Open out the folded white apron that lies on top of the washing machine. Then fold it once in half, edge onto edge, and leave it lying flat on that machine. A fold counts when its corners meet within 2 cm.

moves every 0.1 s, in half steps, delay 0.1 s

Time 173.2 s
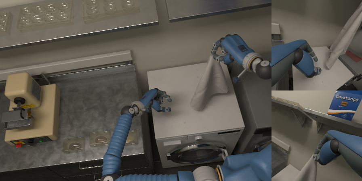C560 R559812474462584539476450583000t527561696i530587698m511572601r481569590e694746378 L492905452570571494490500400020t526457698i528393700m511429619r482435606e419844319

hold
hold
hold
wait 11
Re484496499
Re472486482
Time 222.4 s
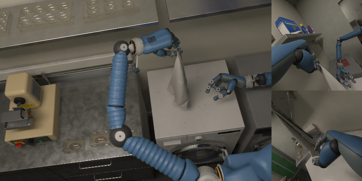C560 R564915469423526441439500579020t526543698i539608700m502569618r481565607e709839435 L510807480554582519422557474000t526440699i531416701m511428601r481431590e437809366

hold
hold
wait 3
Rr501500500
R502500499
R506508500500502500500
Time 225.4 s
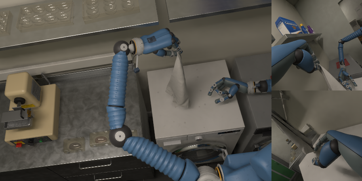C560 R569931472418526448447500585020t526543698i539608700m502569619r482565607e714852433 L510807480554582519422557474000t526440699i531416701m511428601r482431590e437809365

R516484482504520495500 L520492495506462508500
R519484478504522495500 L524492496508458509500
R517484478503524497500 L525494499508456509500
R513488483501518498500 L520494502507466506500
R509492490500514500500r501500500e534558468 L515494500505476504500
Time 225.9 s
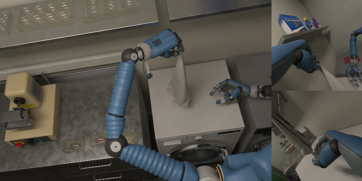C560 R572929469412531463461500592020t527543698i539608700m502569619r481565607e733864423 L514807482540584536430554453000t526440699i531416701m511428601r482431590e431807351

R506492493e516536482 L508496500505486504500
R500494492502506501500e509538484 L504498499503488503500
R493492488502506501500e510566474 L507496498503490503500
R492490485e508592459 L509494496501488502500
R500492485499506502500e511612447 L512494495501488502500
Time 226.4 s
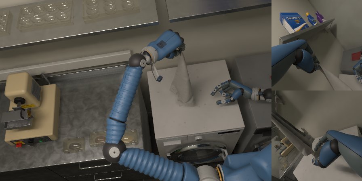C560 R572928469411532468466500594020t527543698i539608700m502569619r481565607e737872418 L514807483534584542434553447000t526440699i531416701m511428601r482431590e430806348

R513492489499508502500e512618435 L511494497501488502500
R516492488500510500500 L515496500503484505500
R516492486502512499500 L515496500503478505500
R510490486502516499500e494598434 L518496501504474507500
R513488485502520499500e491586437 L520494502504468509500
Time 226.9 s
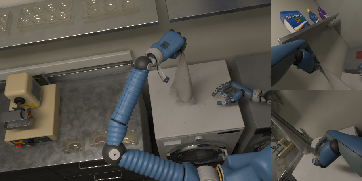C560 R574927467410535474472501596020t527543698i539608700m502569619r481565607e740901400 L516807484526585546441552439000t526440699i531416701m511428601r482431590e431801343

R510486480502522499500r499500500 L524494503503462511500
R512484479502524499500 L528494504502458513500e538424492
R512484479501524498500 L530494504502456513500e541432510
R512482479501524496500 L529494506502454513500e542442529
R510482478501524496500e471558454 L526494510502454513500e554434538
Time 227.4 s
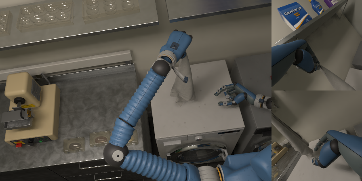C560 R577925465408538488487500599020t527543698i539608700m502569619r480565607e738916388 L519807485508585552455549426000t526440699i531416701m511428601r481431590e436790341

R509482477501524496500e478540469 L526494512502454515500e568420540
R509484476501524496500r501500500e484526483 L528494510500454515500e583410543
R509482476499524496500e487512496 L530494511500454515500
R509482476500522494500e488506507 L530494511500454515500
R507482477500522494500e479510507 L528494512498454516500
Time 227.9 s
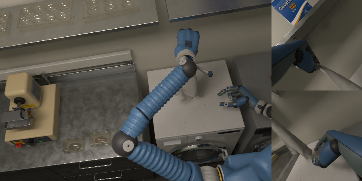C560 R580922462410542506507500600020t527543698i539608700m502569619r481565607e734925380 L523807488484585550479546414000t526440699i531416701m511428601r482431590e450774347

R507482477500522494500e472518504 L528496512496454515500
R507482477500522494500e463526500 L527496514494454515500
R507482477498522493500 L527496514494454513500
R505484476498522493500 L527496516494454513500
R505484476497522495500 L525496515494454513500
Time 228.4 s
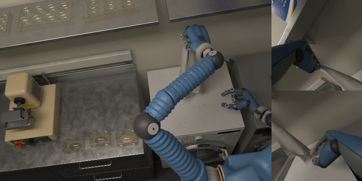C560 R583919459415547523526500597020t527543698i539608700m502569619r481565607e728930378 L527807491461584538505543410000t526440699i531416701m511428601r482431590e475757357

R505484476497522495500 L525496515494454513500
R505482476498522493500e437530503 L523496515494456513500e640488578
R503482476498522493500 L523496515492456512500
R503484476498522493500 L520498516492456512500e643510576
R502484478496524493500 L520500516491456510500e645518575
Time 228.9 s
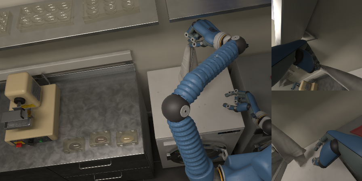C560 R586916456422551537543500590020t527543698i539608700m502569619r481565607e716937377 L530806494445582517532539414000t526440699i531416701m511428601r481431590e504750370

R502484478496524493500 L520498516491456510500e640532578
R502482478496522493500 L520496516491458510500e630548583
R500482477495522495500e420520504 L518498516491458510500e629560581
R499484481497518495500e424520497 L515500513493464509500e620560568
R497488482497514495500e435516496 L514498510494472507500e602556556
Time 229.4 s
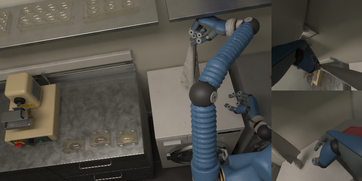C560 R589914453433555549559500581020t527543698i539608700m502569619r481565607e700942378 L534806496440579491557535426000t526440699i531416701m511428601r482431590e532756386

R495490488499508496500e460506503 L508496502496482505500
R494492492499504498500e479500507
R499496498500500500500e506498502 L494492492498496499500
Re510498501
hold
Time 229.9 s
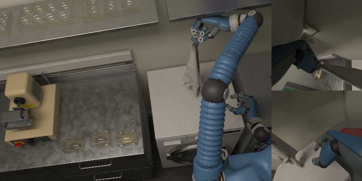C560 R590913451438557553565500576020t527543698i539608700m502569619r481565607e692945376 L536805497440578483565534432000t526440699i531416701m511428601r482431590e542761391

hold
L499498496499500502500
Rr499500500 L498494493
hold
hold
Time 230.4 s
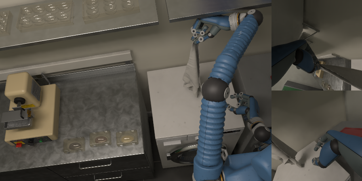C560 R590913451437557553565500576020t527543698i539608700m502569619r481565607e692945376 L536806497440578482565534432000t526440699i531416701m511428601r482431590e543761391

hold
hold
hold
Rr501500500
hold
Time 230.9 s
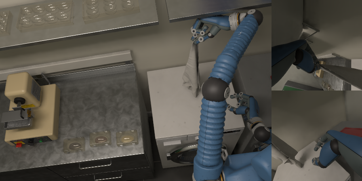C560 R590913451437557553565500576020t527543698i539608700m502569619r480565607e692945377 L536806497440578481565534432000t526440699i531416701m511428601r482431590e543761391

hold
R499498498
hold
hold
hold
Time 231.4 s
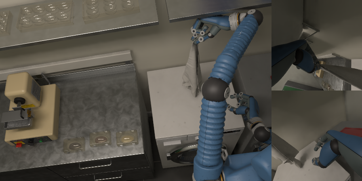C560 R590913451437557553565500576020t527543698i539608700m502569619r481565607e692945377 L536806497440578481565534432000t526440699i531416701m511428601r482431590e543761391

hold
hold
hold
hold
hold
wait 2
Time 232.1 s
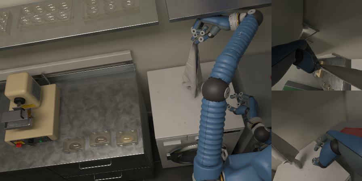C560 R590913451437557553565500576020t527543698i539608700m502569619r481565607e692945376 L536806497440578481565534432000t526440699i531416701m511428601r482431590e543761391

hold
hold
hold
hold
hold
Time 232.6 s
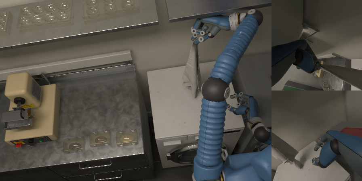C560 R590913451437557553565500576020t527543698i539608700m502569619r481565607e692945376 L536806497440578481565534432000t526440699i531416701m511428601r482431590e543761391

hold
hold
hold
hold
hold
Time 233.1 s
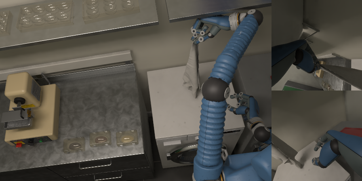C560 R590913451437557553565500576020t527543698i539608700m502569619r481565607e692945377 L536806497440578481565534432000t526440699i531416701m511428601r482431590e543761391

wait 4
L498502493
L499510487502498499500e512504501
L501518482504498499500e517496492
L504524478507498498500e515494490
L506526479509498498500
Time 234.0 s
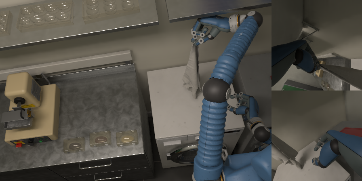C560 R590913451437557553565500576020t527543698i539608700m502569619r481565607e692945377 L536809496441578482566535433000t526440699i531416701m511428601r482431590e544760389

L504526478
L504524480506498500500
L501518484504498499500
L501510488
hold
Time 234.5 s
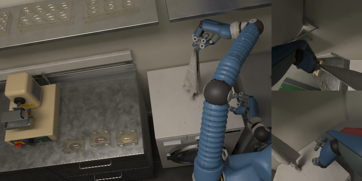C560 R590913451437557553565500576020t527543698i539608700m502569619r481565607e692945377 L537814493441579486567538436000t526440699i531416701m511428601r482431590e544757385

hold
hold
hold
hold
L497498497
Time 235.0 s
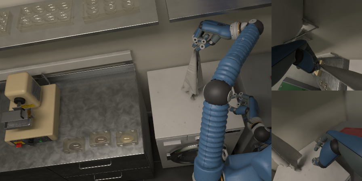C560 R590913451437557553565500576020t527543698i539608700m502569619r481565607e692945377 L537815492441580485567538436000t526440699i531416701m511428601r482431590e544757385

L495498496
hold
hold
hold
hold
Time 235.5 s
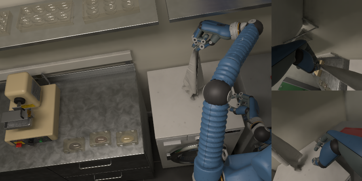C560 R590913451437557553565500576020t527543698i539608700m502569619r481565607e692945377 L537815492441580485567538436000t526440699i531416701m511428601r482431590e543757385

hold
hold
hold
hold
hold
